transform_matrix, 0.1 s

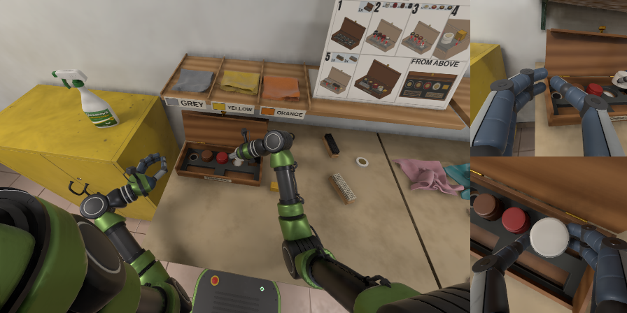R 590 57 898, 50 28 -82, 50 -87 0, 47, tips 0 -31 145, 12 32 146, -12 33 146. L 467 348 966, 99 -14 -9, -14 -99 0, 4, tips 0 11 145, 12 -10 146, -12 -10 147. Base. Camera 106 12 1531, 59 9 -80, 14 -99 0
right matrix: 0.710 0.497 0.499 0.590 0.408 -0.868 0.284 0.057 0.574 0.002 -0.819 0.898; gripper: 0.047; thumb: 0.000 -0.031 0.145; index: 0.012 0.032 0.146; middle: -0.012 0.033 0.146
left matrix: 0.084 -0.140 0.987 0.467 -0.013 -0.990 -0.140 0.348 0.996 -0.001 -0.085 0.966; gripper: 0.004; thumb: 0.000 0.011 0.145; index: 0.012 -0.010 0.146; middle: -0.012 -0.010 0.147
base: 0.000 0.000 0.000

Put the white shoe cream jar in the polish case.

right matrix: 0.709 0.503 0.495 0.592 0.412 -0.864 0.288 0.064 0.573 -0.001 -0.820 0.888; gripper: 0.032; thumb: 0.000 -0.018 0.142; index: 0.012 0.021 0.144; middle: -0.012 0.023 0.145
left matrix: 0.084 -0.141 0.986 0.467 -0.014 -0.990 -0.140 0.348 0.996 -0.002 -0.085 0.966; middle: -0.012 -0.010 0.146
